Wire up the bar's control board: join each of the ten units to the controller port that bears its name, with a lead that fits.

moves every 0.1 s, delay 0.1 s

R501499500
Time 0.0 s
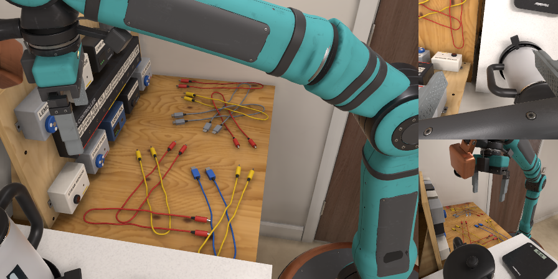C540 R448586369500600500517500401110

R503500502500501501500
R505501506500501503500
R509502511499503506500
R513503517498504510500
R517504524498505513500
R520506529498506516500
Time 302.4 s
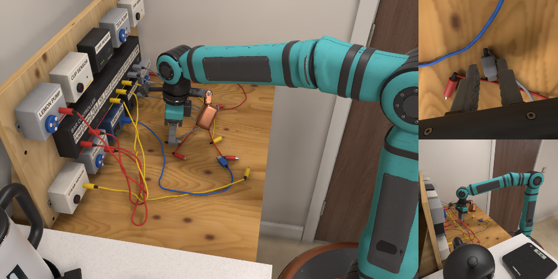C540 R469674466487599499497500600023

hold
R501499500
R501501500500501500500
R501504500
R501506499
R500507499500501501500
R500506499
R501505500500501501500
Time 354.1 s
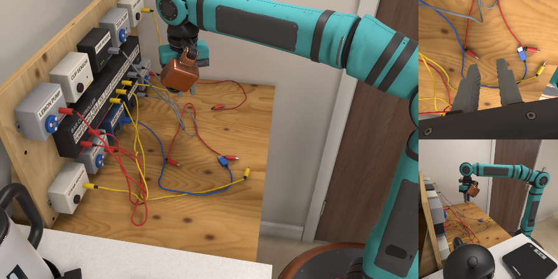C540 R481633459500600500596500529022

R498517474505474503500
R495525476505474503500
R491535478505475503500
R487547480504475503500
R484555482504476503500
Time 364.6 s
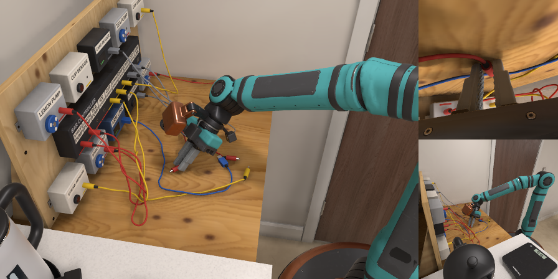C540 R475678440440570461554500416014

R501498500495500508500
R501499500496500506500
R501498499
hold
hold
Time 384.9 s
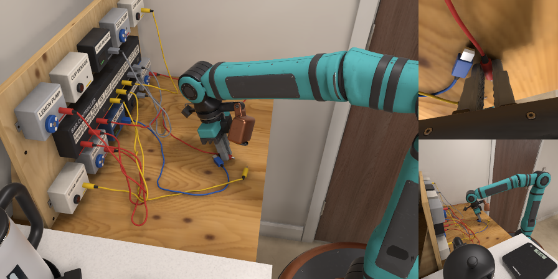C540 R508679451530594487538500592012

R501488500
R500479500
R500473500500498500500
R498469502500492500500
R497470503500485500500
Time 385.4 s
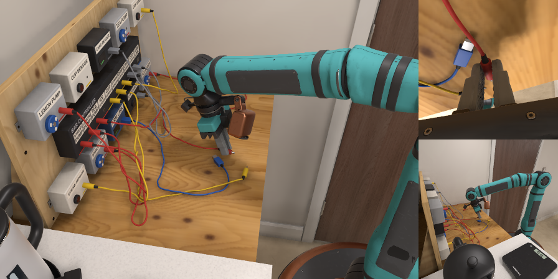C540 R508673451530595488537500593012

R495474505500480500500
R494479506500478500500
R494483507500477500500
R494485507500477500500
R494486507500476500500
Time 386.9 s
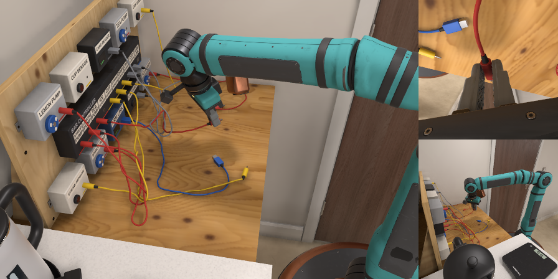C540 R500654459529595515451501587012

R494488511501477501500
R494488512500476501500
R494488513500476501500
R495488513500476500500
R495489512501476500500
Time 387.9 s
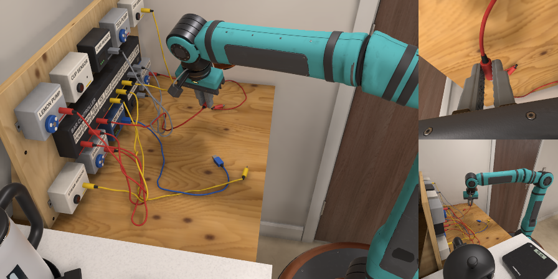C540 R495646469513595529409500542012

R494489513500476500500
R494489512501477500500
R494489512501477501500
R494488511501477501500
R494488512500476501500
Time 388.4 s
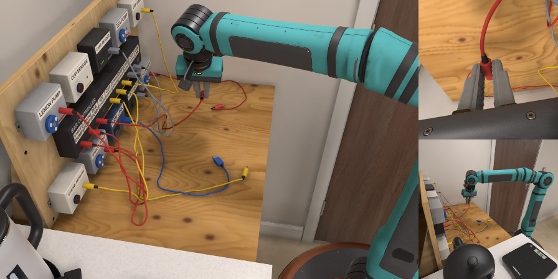C540 R492643474504595532401500512012

R493488512500476500500
R492488513500476500500
R491489514501477500500
R491489514500477501500
R491488515500477501500
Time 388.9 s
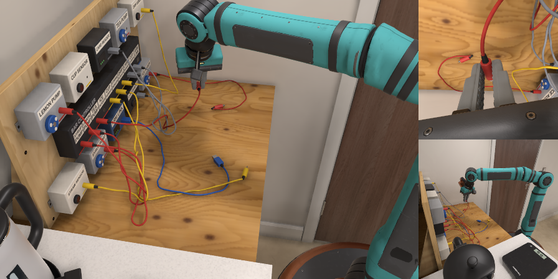C540 R489639479494595532402500480012

R490487515500476501500
R490488516501476501500
R489488516501476501500
R489488515500477501500
R490488516500477500500
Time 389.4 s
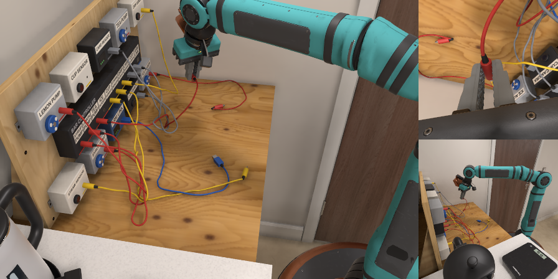C540 R484635485484595528413500451012

R490488516500477500500
R490488515500477500500
R491489514500477501500
R491489513500479501500
R493490512500481501500
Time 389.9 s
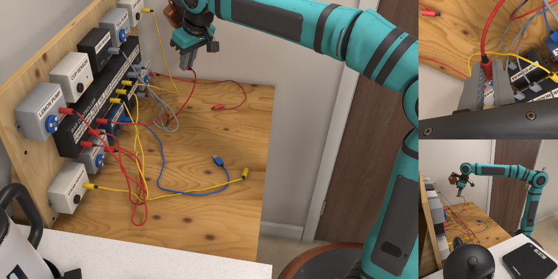C540 R480631492476595521432499427012

R494491510501484501500
R496493508500488500500
R497494506500491500500
hold
R500497501500497500500
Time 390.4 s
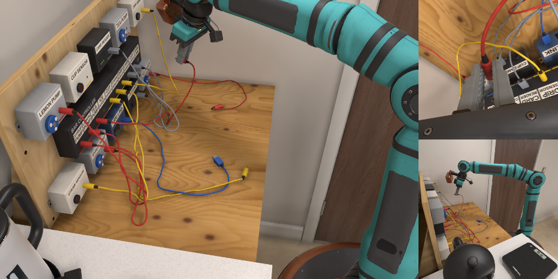C540 R478628495472595517447499415012

hold
hold
hold
R498496502500498500500
R495494504500497500500
R489490507500494500500
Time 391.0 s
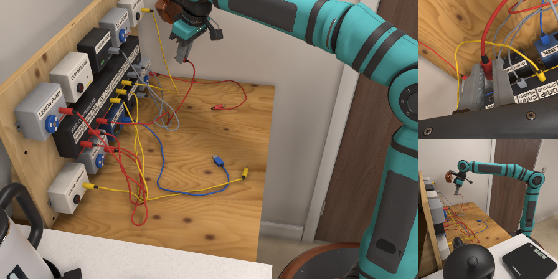C540 R477628496472595516449499414012

R484487510500492500500
R478483514500490500500
R475480517500488500500
R472478518500487501500
R471478518500486501500
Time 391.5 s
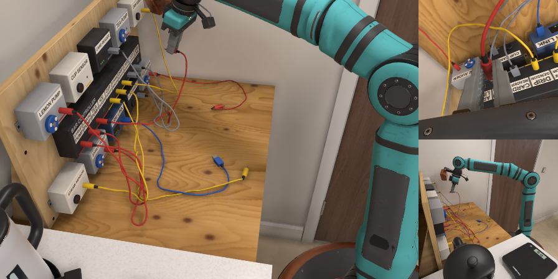C540 R470622501471595513459499409012

R471477518500486501500
R471478519500486500500
R471480517500488500500
R471484515500490500500
R473489511
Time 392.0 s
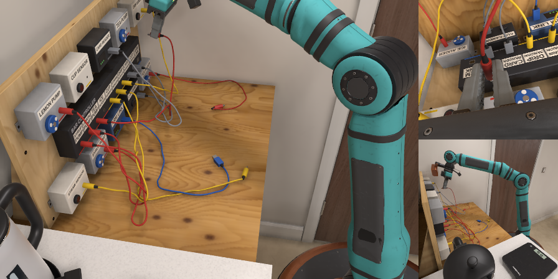C540 R458615508469595507476499403012

R476493508500496501500
R480496505
R485498503
R491498501
hold
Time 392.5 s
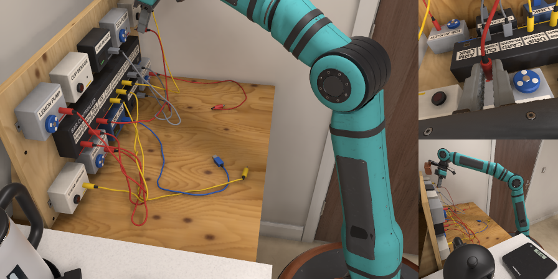C540 R449613511468595505481499402012

R499498499
hold
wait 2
R500498499
R499498500
R498498500501500499500
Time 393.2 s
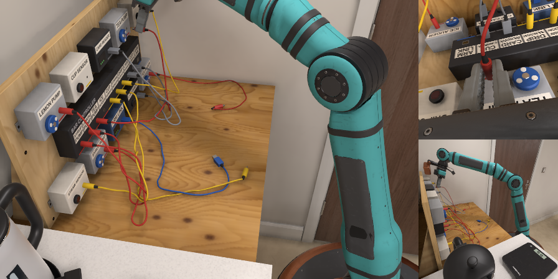C540 R448613511468594505481499402012

R497498500
R495498500
R495498500
R495499500
R496498500
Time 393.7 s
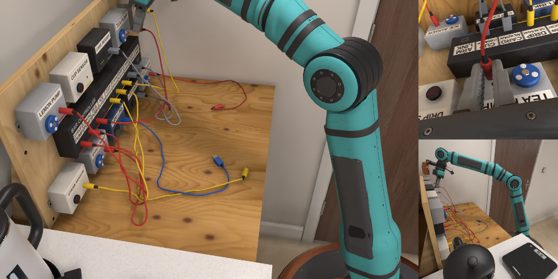C540 R446613512469595506481500402012

R497498500
hold
hold
hold
R501498499
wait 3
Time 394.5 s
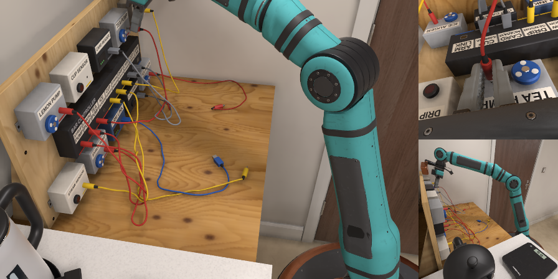C540 R445613512469595506481500402012

R500498499
R499498500
R498498500
R498499500
R497498501
hold
R497499501
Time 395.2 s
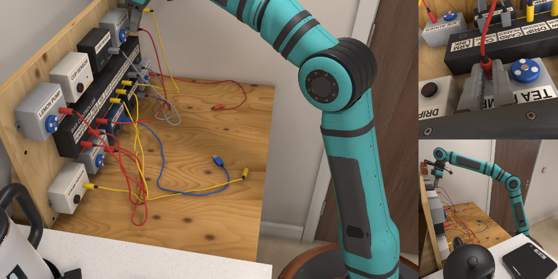C540 R444613512469595506481500402012

hold
R498499500
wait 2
R498499500
R497499501
R496499501
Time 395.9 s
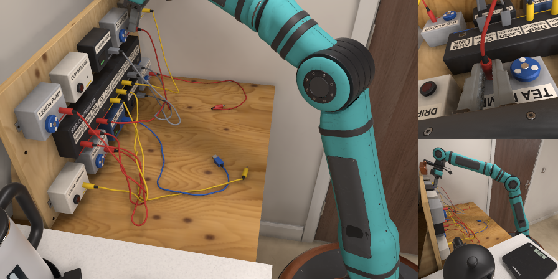C540 R443613512469595506481500402012

R495499501
R495499501
R495499501
R494498501
hold
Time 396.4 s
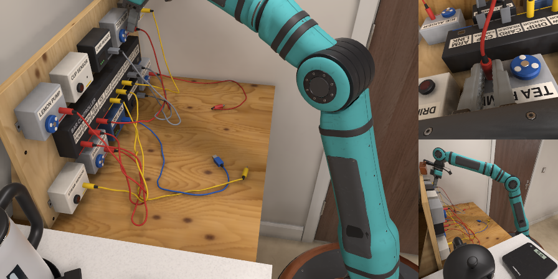C540 R442613512468594506481500402012

R495498501
R494499501
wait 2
R495499501
R497499501
R498499500
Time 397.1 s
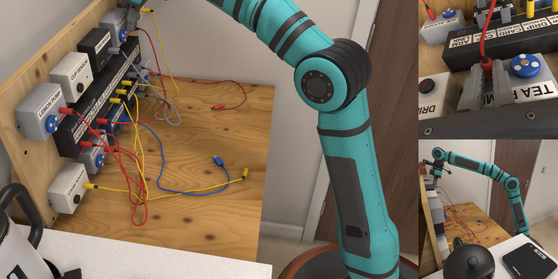C540 R442612512469595506481500402012

R500499500
R501500500
R502500500
hold
R503500499
hold
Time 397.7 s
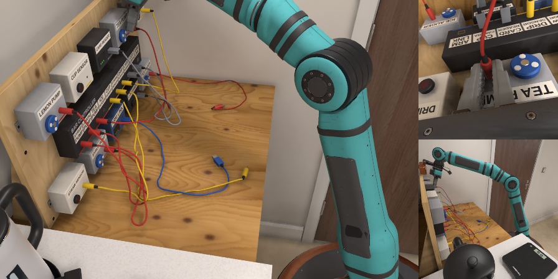C540 R442613512468595506481500402012

hold
hold
R503500499500500499514
R503499499500500499507
R502499499
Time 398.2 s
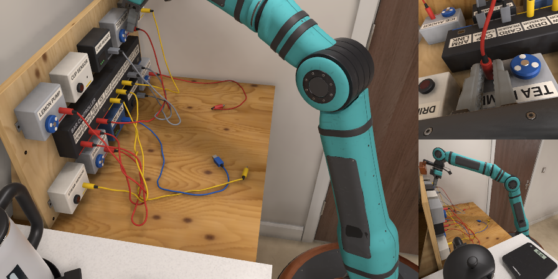C540 R442613512468594506481500402024

hold
R502498499
R504496499
R507493498
R509489498
R512486497
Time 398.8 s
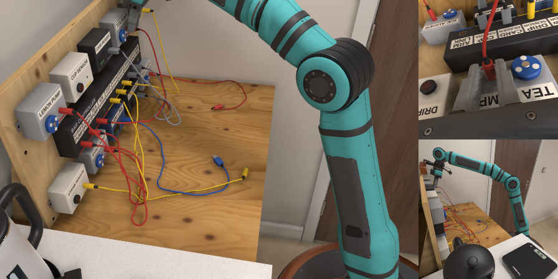C540 R443612512469595506481500402019

R513485497
R514485497
R513485497
R511487497
R509490497
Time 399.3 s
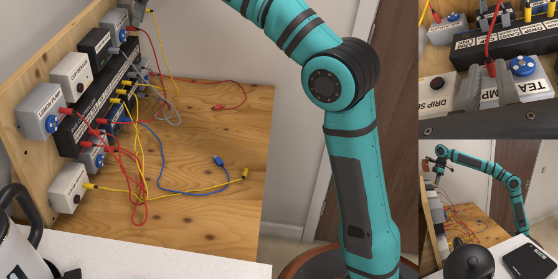C540 R447607512469595506481500402019

R506493497
R504495498
hold
hold
hold
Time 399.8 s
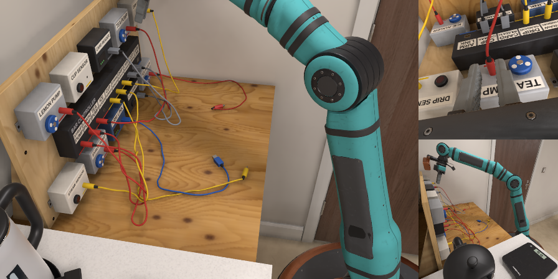C540 R449605511469595506481500402019

R509500498500499500496
R517502497500499499500
R529504496500498498500
R538506494500497497500
R549510493499496496500
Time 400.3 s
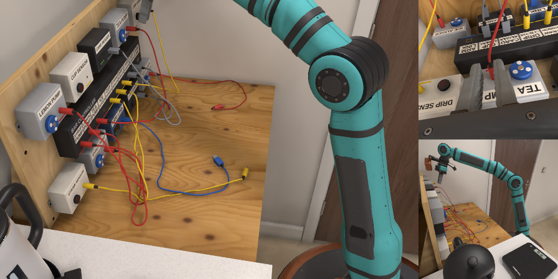C540 R453606511469595506482500402015

R558513492499495495500
R562519493499493494500
R563525494499492493500
R559533495500490492500
R554541497500489492500
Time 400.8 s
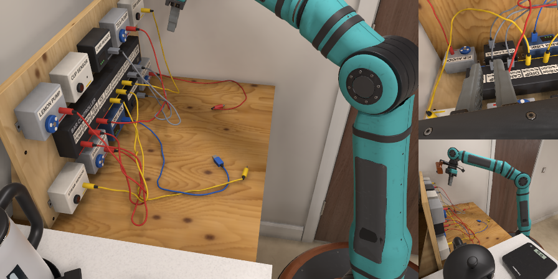C540 R473612508475597503489500401015

R549547498500488492500
R546551499500487492500
R545552501500487491500
R544552500501487491500
R544552500501487491500
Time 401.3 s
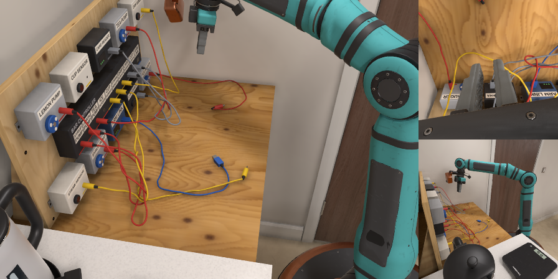C540 R492630508485599500505500400015

R544553500501487492500
R542554500501487492500
R540554501502488492500
R533554501502490493500
R525553501501492495500
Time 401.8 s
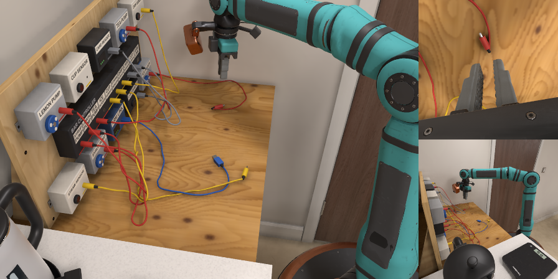C540 R508651508496600499522500402015

R517548500501495497500
R510542499
R505533499
R502525499
hold
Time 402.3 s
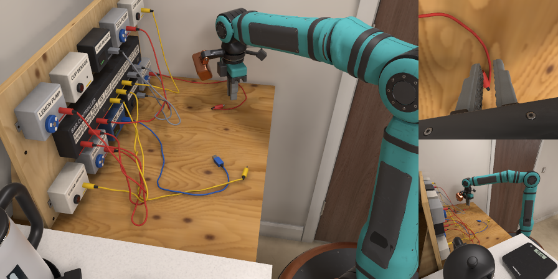C540 R514669509500600500529500404015

R501507499
hold
hold
hold
R501500500
R501502500
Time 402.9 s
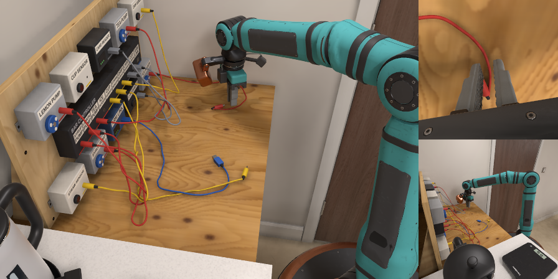C540 R514673509501600500529500404015

R501505500
R501507500
R501508500500499501500
R501509500
R501509500
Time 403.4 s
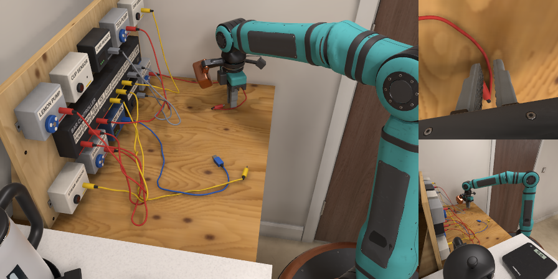C540 R514675509500600500529500404015

R501508500
R501506499
R501504499
R501502499
hold
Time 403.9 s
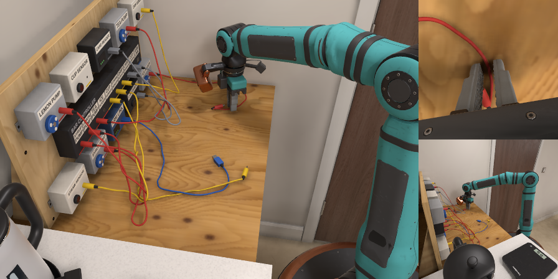C540 R514679509500600500530500404015

hold
R501499499500500500485
hold
hold
hold
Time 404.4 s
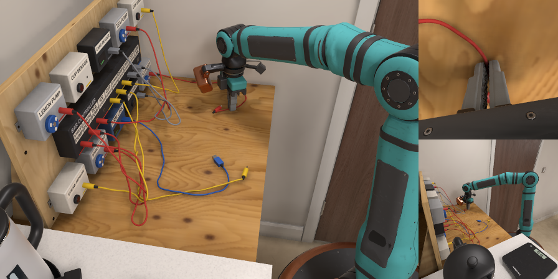C540 R514679509500600500530500404003

hold
hold
R501496499
R501492499
R501487499
R501482499
